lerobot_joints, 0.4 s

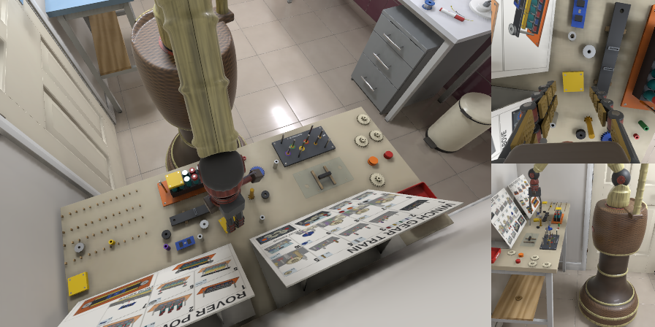R joints 19 29 29 82 0 39 72, 617 -207 86, 0 0 -100, -100 2 0, 56. Torso joints 250. Base. Camera 812 -298 774, -38 29 -88, 57 82 2
{"j1.pos": 19.4, "j2.pos": 29.1, "j3.pos": 29.4, "j4.pos": 81.8, "j5.pos": -0.1, "j6.pos": 39.5, "j7.pos": 72.0, "grip.pos": 42, "t1.pos": 249.6, "forward.pos": 0.0, "left.pos": 0.0, "turn_left.pos": 0.0}

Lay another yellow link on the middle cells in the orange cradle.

{"j1.pos": 19.4, "j2.pos": 33.6, "j3.pos": 31.1, "j4.pos": 79.8, "j5.pos": 0.0, "j6.pos": 35.2, "j7.pos": 72.0, "grip.pos": 42, "t1.pos": 249.6, "forward.pos": 0.1, "left.pos": 0.0, "turn_left.pos": 0.0}
